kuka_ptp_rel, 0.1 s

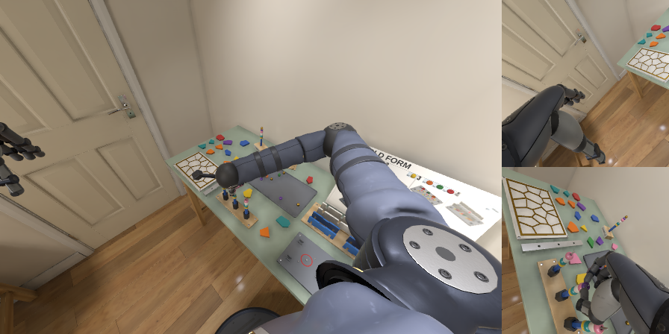R joints 82 43 -103 113 42 -89 113, 524 -203 134, 0 0 -100, 82 -58 0, 4, tips 18 33 106, 19 59 108, 7 45 64, -10 43 57, -22 42 52. L joints 77 36 -35 106 55 -115 42, 549 217 439, 0 0 -100, -100 0 0, 96, tips 15 12 123, 21 -106 124, 4 -106 125, -13 -107 122, -28 -104 102. Torso joints 751. Base. Head -31 44. Camera 121 -42 668, 62 -37 -69, -51 -86 0

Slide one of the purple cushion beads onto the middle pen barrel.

R: PTP_REL {A1 -0.12, A2 0.09, A3 -0.06, A4 0.02, A5 -0.16, A6 0.09, A7 0.04}
R: GRIP(1.3)
R: SET_thumb({thumb_x 0.0, thumb_y -1.5, thumb_z 1.5})
R: SET_index({index_x 0.2, index_y 2.8, index_z 1.5})
